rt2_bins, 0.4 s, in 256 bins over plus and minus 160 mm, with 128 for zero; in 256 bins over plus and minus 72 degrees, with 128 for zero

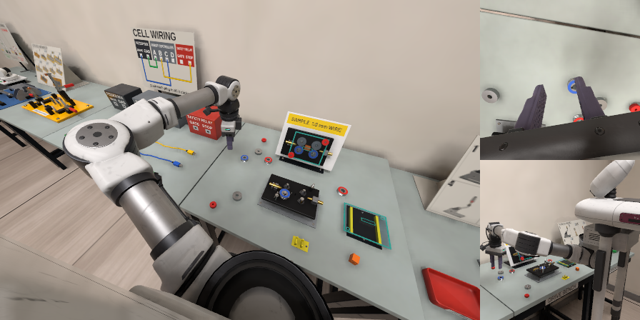R 726 211 119, 0 0 -100, 97 24 0, 41. Base. Camera 247 24 552, 66 20 -72, 29 -96 0

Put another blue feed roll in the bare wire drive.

0 133 121 118 128 128 121 126 128 128 128
